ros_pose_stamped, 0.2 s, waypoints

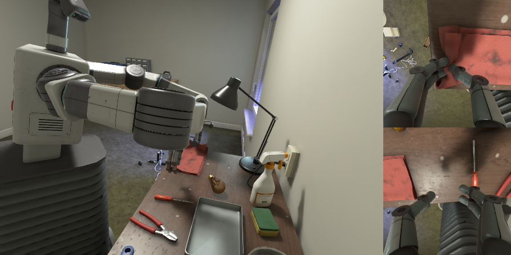R 417 -275 864, 0 0 -100, -75 -66 0, 45, tips 0 -32 145, 12 30 147, -12 31 147. L 687 -39 814, 0 0 -100, -73 -69 0, 0, tips 0 11 146, 12 -5 147, -12 -6 148. Camera 49 -885 1297, 54 77 -35, 83 -54 9
right_pose: {position: {x: 0.4170, y: -0.2751, z: 0.8639}, orientation: {x: -0.912, y: 0.409, z: -0.002, w: 0.000}}
right_gripper: {position: 0.0453}
right_thumb: {thumb_x: 0.0000, thumb_y: -0.0318, thumb_z: 0.1455}
right_index: {index_x: 0.0115, index_y: 0.0304, index_z: 0.1465}
right_middle: {middle_x: -0.0115, middle_y: 0.0309, middle_z: 0.1467}
left_pose: {position: {x: 0.6867, y: -0.0393, z: 0.8140}, orientation: {x: -0.919, y: 0.395, z: 0.002, w: 0.000}}
left_gripper: {position: 0.0000}
left_thumb: {thumb_x: 0.0000, thumb_y: 0.0112, thumb_z: 0.1462}
left_index: {index_x: 0.0115, index_y: -0.0054, index_z: 0.1466}
left_middle: {middle_x: -0.0115, middle_y: -0.0060, middle_z: 0.1476}

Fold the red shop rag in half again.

right_gripper: {position: 0.0452}
right_thumb: {thumb_x: 0.0000, thumb_y: -0.0325, thumb_z: 0.1449}
right_index: {index_x: 0.0115, index_y: 0.0302, index_z: 0.1466}
right_middle: {middle_x: -0.0115, middle_y: 0.0308, middle_z: 0.1468}
left_pose: {position: {x: 0.6865, y: -0.0403, z: 0.8127}, orientation: {x: -0.919, y: 0.395, z: 0.002, w: 0.000}}
left_thumb: {thumb_x: 0.0000, thumb_y: -0.0113, thumb_z: 0.1322}
left_index: {index_x: 0.0115, index_y: 0.0092, index_z: 0.1376}
left_middle: {middle_x: -0.0115, middle_y: 0.0110, middle_z: 0.1371}
